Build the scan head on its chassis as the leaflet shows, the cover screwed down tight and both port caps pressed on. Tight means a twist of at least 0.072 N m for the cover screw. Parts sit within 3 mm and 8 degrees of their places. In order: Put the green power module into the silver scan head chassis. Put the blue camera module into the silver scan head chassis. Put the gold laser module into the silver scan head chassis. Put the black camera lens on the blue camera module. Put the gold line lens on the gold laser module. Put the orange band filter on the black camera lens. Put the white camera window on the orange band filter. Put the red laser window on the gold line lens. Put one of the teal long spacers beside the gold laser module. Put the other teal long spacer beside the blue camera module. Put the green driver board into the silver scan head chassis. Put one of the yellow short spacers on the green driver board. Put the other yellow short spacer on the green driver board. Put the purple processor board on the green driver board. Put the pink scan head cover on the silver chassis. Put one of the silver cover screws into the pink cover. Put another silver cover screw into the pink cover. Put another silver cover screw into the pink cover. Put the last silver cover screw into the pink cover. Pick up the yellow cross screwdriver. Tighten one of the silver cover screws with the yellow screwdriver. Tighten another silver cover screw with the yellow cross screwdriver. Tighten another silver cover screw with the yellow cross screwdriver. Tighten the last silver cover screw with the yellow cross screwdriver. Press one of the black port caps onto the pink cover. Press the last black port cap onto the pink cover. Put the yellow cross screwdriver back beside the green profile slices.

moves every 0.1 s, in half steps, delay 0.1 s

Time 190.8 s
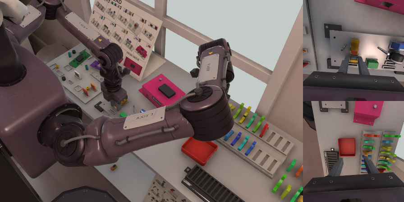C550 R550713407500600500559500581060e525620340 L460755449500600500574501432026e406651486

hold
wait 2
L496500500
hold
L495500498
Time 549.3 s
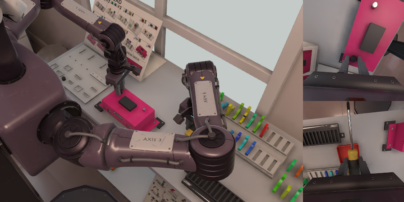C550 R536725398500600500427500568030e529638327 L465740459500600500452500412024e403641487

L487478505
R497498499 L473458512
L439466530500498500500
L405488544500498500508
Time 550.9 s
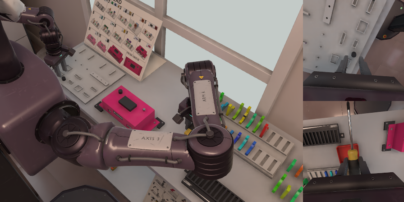C550 R535725399501600500427500568030e529638327 L395749494499600499456499410032e330650479

L501510497
L501502497
hold
hold
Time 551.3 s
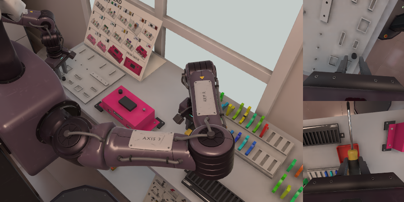C550 R535725398500600500427500568030e529638327 L395752495499600500456500410032e330650480

hold
hold
R501500497
L501498497e501504502
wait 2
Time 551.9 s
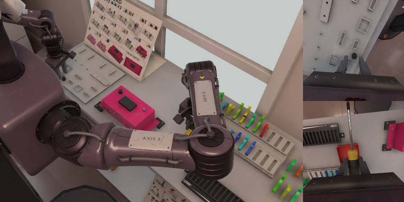C550 R536725398500600500427500568030e529638327 L395752495500600500456500410032e330650480

hold
hold
L498508496500498500500
L497516495
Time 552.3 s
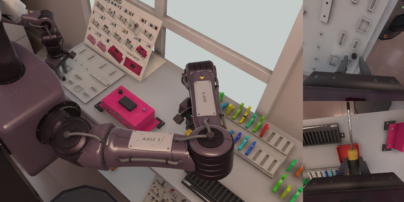C550 R536725398500600500427500568030e529638327 L395752495500600500457500410032e330651479

L497520495
L498520496501500497500
L499512498
hold
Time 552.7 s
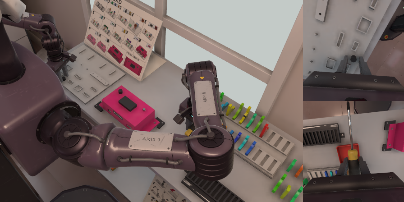C550 R536725399500600500427500568030e529638327 L395757494500600500457500410032e331651480

hold
R501498497 L499498498500500500468
hold
hold
hold
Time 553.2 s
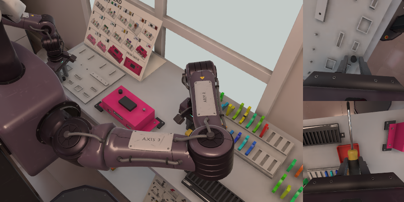C550 R536725398500600500427500568030e529638327 L395757494500600500457500410032e331651480

hold
hold
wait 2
L499484498
L499466498
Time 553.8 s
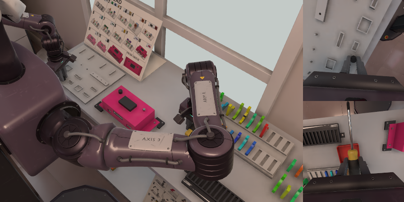C550 R536725398500600500427500568030e529638327 L395757494500600500457500410017e331651480

L501440497
L507420492
L529414478
L557422463
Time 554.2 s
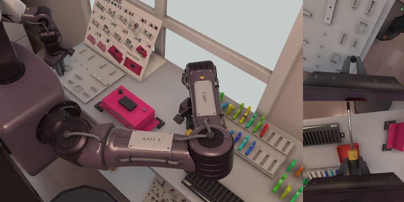C550 R536725398500600500427500568030e529638327 L396745494501600500457501410017e327651477

L587448447499502503500
L607474436
L614490428500502500500
L616496425499502498500e642458542
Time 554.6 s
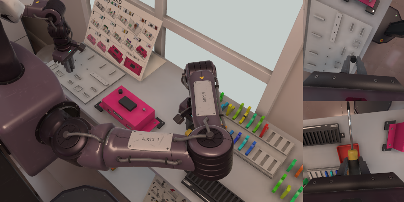C550 R536725398501600500427500568030e529638327 L413733483500600500456500410017e343645487

L613498426499502498500e650462527
L612498429499502498500e644472511
L613500426499502498500e648472493
L615498430e645480479
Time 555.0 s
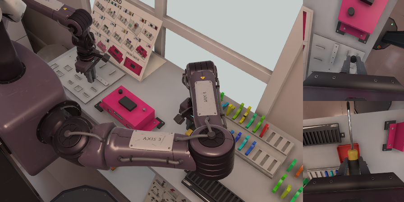C550 R536725398500600500427500568030e529638327 L438733467500600500455500411017e374638493

L615498430499502498500e636494466
L614498428499502498500
L614498428
L610500430501502497500
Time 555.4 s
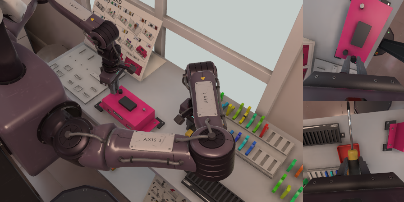C550 R536726398500600500427500568030e529638327 L464733452500600499454499411017e405636486

L601512435499504498500
L588522444
L559518462
L527506483
